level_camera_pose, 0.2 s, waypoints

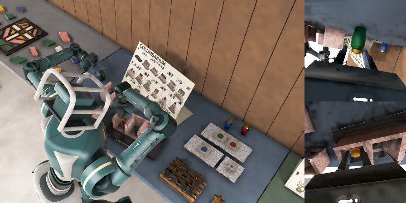R -89 1211 937, 0 100 1, 86 0 -51, 30. L -247 1242 1302, 80 34 -50, 53 0 85, 48. Base. Camera 1308, 3 75 66, 100 -4 0
R478803484500600501586500449030 L438811575580534450553500585048 B500500500

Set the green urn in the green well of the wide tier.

R478800484500600500585500448036 L438810575578537449555500584048
